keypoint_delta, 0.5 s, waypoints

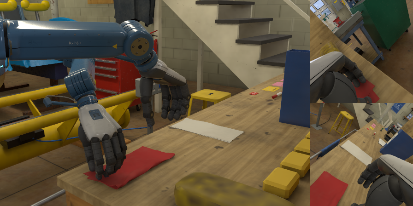R 11 313 934, 1 100 2, 62 -2 79, 56, tips 21 28 177, 30 105 178, 5 105 178, -18 106 172, -39 109 155. L -179 462 882, 3 100 -5, -57 6 82, 40, tips 22 -37 176, 30 -98 178, 5 -98 178, -18 -99 173, -39 -102 155. Camera 1345, 0 28 96, 100 1 0

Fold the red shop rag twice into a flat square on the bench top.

R500499501t500500500i500500500m500500500l500500500 L499500501498500504505498494t498505501i500500500m500500500r500500500l500500500
